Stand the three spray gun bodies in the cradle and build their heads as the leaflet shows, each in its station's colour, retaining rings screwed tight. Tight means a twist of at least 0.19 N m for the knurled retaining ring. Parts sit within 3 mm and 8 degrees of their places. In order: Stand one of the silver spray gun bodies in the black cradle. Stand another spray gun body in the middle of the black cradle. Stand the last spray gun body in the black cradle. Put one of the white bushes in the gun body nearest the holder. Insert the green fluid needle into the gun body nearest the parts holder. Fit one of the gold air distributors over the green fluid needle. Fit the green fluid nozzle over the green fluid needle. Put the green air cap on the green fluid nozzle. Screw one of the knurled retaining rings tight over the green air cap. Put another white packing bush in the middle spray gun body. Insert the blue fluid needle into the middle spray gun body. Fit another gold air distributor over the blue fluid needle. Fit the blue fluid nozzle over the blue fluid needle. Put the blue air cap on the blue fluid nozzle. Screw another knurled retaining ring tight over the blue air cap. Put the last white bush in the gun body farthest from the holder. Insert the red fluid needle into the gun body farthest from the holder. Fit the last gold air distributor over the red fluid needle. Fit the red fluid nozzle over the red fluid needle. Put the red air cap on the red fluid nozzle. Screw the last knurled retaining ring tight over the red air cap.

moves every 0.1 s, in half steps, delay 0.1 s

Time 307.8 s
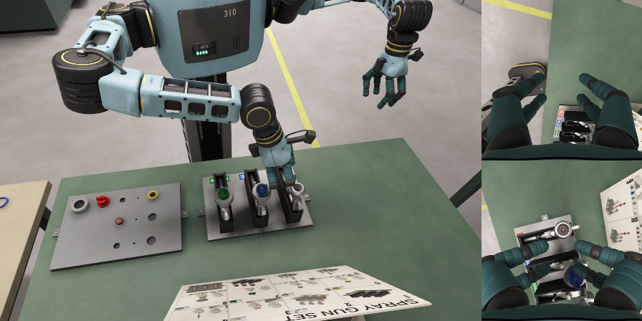C550 R528636352538592497493499400030t519477609i519523609m481524609r481476609e431573356 L603626416502600492531491405049t519533631i519467631m481467631r481533631e598577497

R368500521e371496518
R367500519501498501500e371500529
R367504519e375504540
R367508519
R370520519503500500500
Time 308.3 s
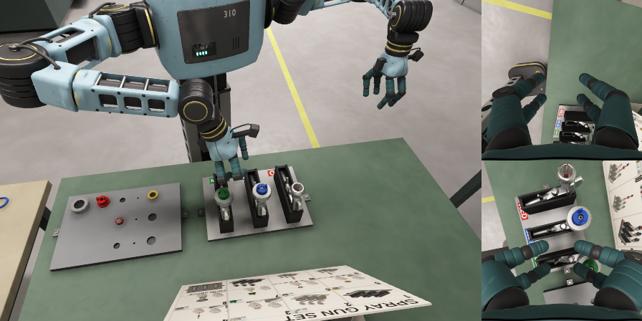C550 R499636356539592497494499400030t519477609i519523609m481524609r481476609e402572360 L603626416502600492531491405049t519533631i519467631m481467631r481533631e598578497

R373528520
R376542520
R380552519
R384564517
R389572516501500501500
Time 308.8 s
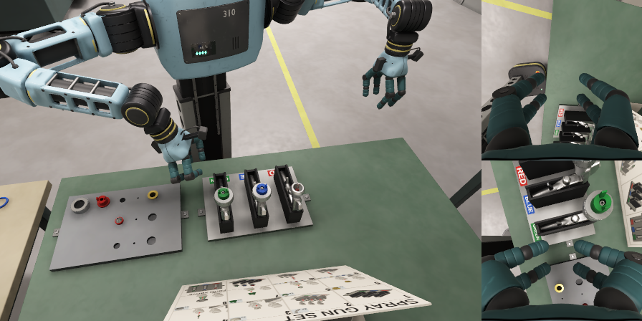C550 R472642359540592497493500400030t519477609i519523609m481524609r481476609e376579377 L603626416502600492531491405049t519533631i519467631m481467631r481533631e598577497

R391578516
R394580517500500500500
R407582516
R423584513
R446576508
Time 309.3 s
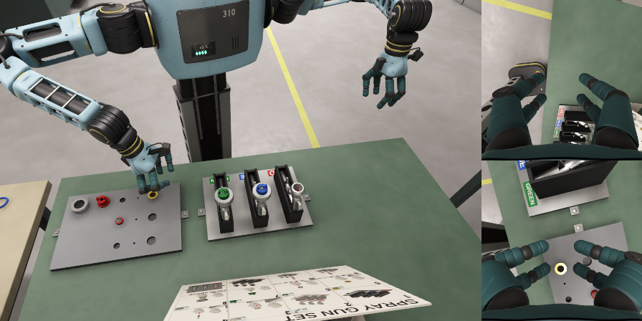C550 R450659363541591498494500400030t519477609i519523609m481524609r481476609e363585398 L603626416502600492531491405049t519533631i519467631m481467631r481533631e598578497

R470560505
R487536504
R494518503
hold
hold
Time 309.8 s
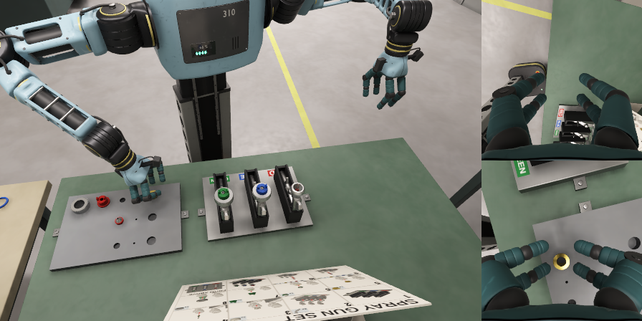C550 R443671363540591498494500400030t519477609i519523609m481524609r481476609e362585400 L603626416502600492531491405049t519533631i519467631m481467631r481533631e598578497

hold
hold
hold
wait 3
R501500501
R503500500
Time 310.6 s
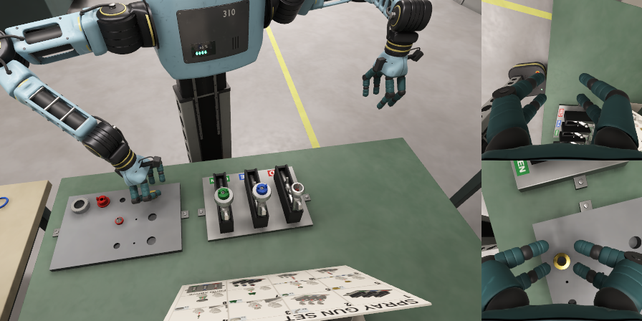C550 R442671364540592498494500400030t519477609i519523609m481524609r481476609e362585400 L603626416502600492531491405049t519533631i519467631m481467631r481533631e598578497

hold
hold
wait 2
R499504501
R499512501
R497524503
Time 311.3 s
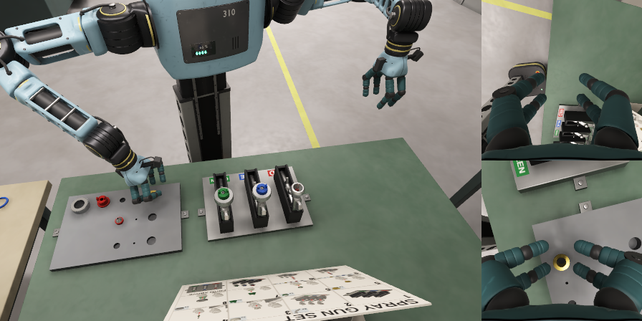C550 R443671363540592498494500400030t519477609i519523609m481524609r481476609e362585399 L603626416502600492531491405049t519533631i519467631m481467631r481533631e598578497

R499530501
R497528503
R499522501
hold
hold
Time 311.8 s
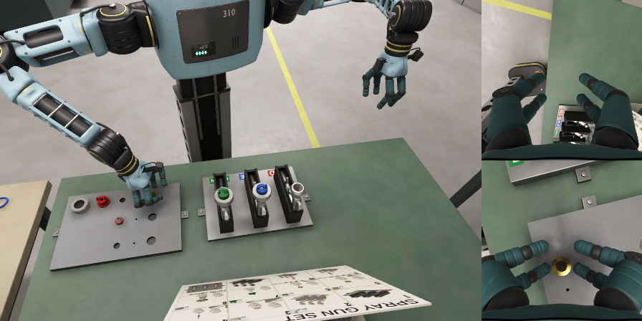C550 R443677363540592498494500400030t519477609i519523609m481524609r481476609e364586396 L603626416502600492531491405049t519533631i519467631m481467631r481533631e598578497

hold
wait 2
Rt500505500i500495500m500489500r500510500
hold
Rt500505500i500495500m500495500r500505500
Rt500505500i500495500m500496500
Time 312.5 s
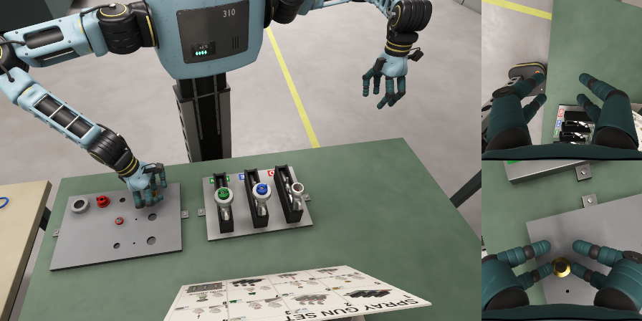C550 R443678363540592498494500400024t519480609i519520609m481517610r481482610e364586395 L603626416502600492531491405049t519533631i519467631m481467631r481533631e598578497

Rt500505500i500495500m500499499r500500499
Rt500501499i500499499m500497498r500503498
Rt500501498i500498498m500495496r500506496
Rt500502497i500496496m500492495r500509495
Rt500503497i500494496m500490494r500511494
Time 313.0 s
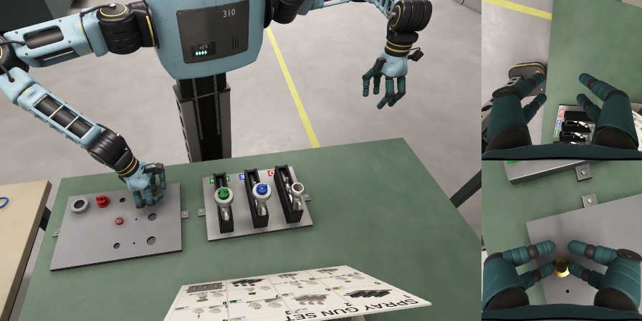C550 R443678363540592498494500400014t519485608i519515608m481516610r481482610e364586395 L603626416502600492531491405049t519533631i519467631m481467631r481533631e598578497

hold
Ri500498499
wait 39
R499494501
R500484503
R500464503
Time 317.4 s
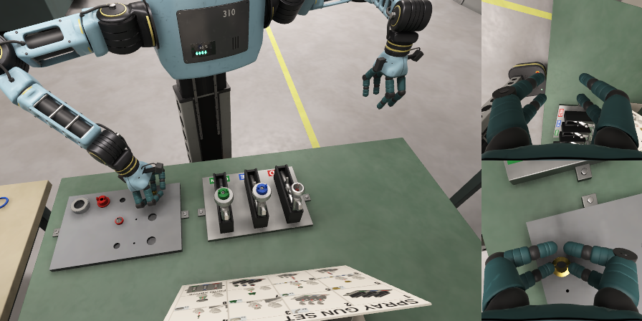C550 R443677363540592498494500400007t519487606i519510605m481516610r481482610e364586396 L603626416502600492531491405049t519533631i519467631m481467631r481533631e598578497

R501440501
R513418499
R537404496
R563398492
R584402489
